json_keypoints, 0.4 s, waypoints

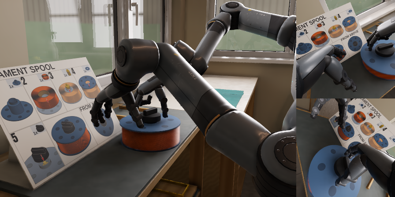R 547 63 98, 0 0 -100, 83 56 0, 86, tips 17 -5 123, 28 97 125, 6 98 125, -13 40 66. L 556 241 132, -5 -30 -95, -99 17 0, 96, tips 17 13 122, 29 -106 123, 6 -107 125, -18 -107 121. Camera 212 872 361, 38 -90 -23, -92 -39 -1
{"right": {"points": [546.7, 63.6, 218.1, 503.2, 33.5, 98.1, 590.8, 92.8, 98.1], "thumb": [17.1, -4.8, 123.5], "index": [28.2, 97.4, 124.6], "middle": [5.6, 97.7, 124.7], "ring": [-13.1, 40.3, 66.4]}, "left": {"points": [562.0, 277.2, 246.2, 498.4, 250.8, 132.0, 612.7, 230.9, 132.0], "thumb": [16.5, 12.7, 121.6], "index": [29.1, -106.3, 123.4], "middle": [5.6, -107.0, 124.8], "ring": [-18.0, -107.0, 121.4]}}

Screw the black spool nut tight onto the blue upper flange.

{"right": {"points": [546.0, 63.0, 217.8, 519.1, 17.7, 97.8, 573.1, 108.4, 97.9], "thumb": [17.1, -5.2, 123.5], "index": [28.1, 97.6, 124.6], "middle": [5.6, 97.9, 124.7], "ring": [-13.3, 40.3, 66.5]}, "left": {"points": [562.0, 277.3, 246.1, 498.5, 250.9, 131.9, 612.7, 230.9, 131.9], "thumb": [16.6, 12.5, 121.6], "index": [28.8, -105.8, 123.3], "middle": [5.6, -106.5, 124.2], "ring": [-18.0, -106.2, 121.2]}}
